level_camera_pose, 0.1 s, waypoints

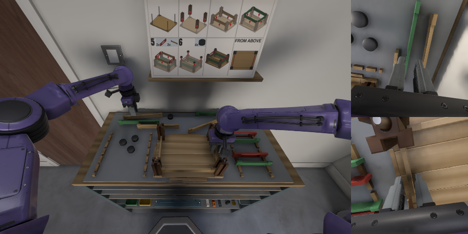R 183 524 295, 0 100 0, -100 0 1, 24. L -223 480 495, 0 100 0, 1 0 100, 20. Base. Camera 591, 0 72 69, 100 0 0
R546631324500600500400500501024 L444620374500600500501500600020 B500500500

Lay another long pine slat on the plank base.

R546622323500600500400500500024 L444620374500600500499500600020
